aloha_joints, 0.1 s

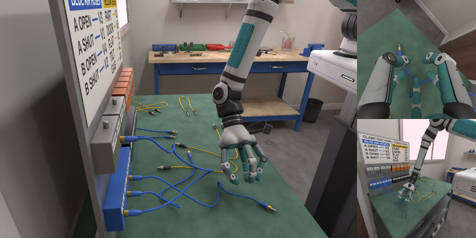R joints -15 55 107 -108 -45 134, 476 290 85, -16 65 -74, 98 1 -21, 49, tips 0 -33 147, 31 -10 147, 19 26 147, -19 26 147, -32 -10 147. Torso joints 850. Base. Camera 662 797 520, 0 -90 -45, -100 -1 1
[-0.270, 0.962, 1.869, -1.879, -0.777, 2.334, 0.31, 0.000, -0.033, 0.147, 0.031, -0.010, 0.147, 0.019, 0.026, 0.147, -0.019, 0.026, 0.147, -0.032, -0.010, 0.147, 0.850, 0.000, 0.000, 0.000]

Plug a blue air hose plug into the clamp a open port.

[-0.270, 0.962, 1.869, -1.879, -0.777, 2.334, 0.31, 0.000, -0.033, 0.147, 0.032, -0.010, 0.147, 0.019, 0.027, 0.147, -0.019, 0.026, 0.147, -0.031, -0.010, 0.147, 0.850, 0.000, 0.000, 0.000]
